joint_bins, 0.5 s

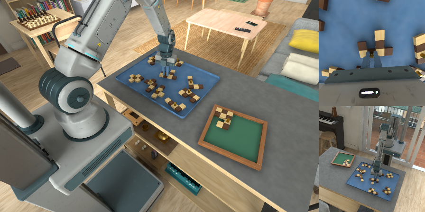R joints -2 49 5 98 -6 33 -8, 591 47 32, 0 0 -100, 31 -95 0, 11. Torso joints 580. Base. Camera -40 -448 637, 50 44 -74, 64 -77 -3

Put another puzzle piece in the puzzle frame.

131 109 129 133 131 142 129 1 128 128 128 128
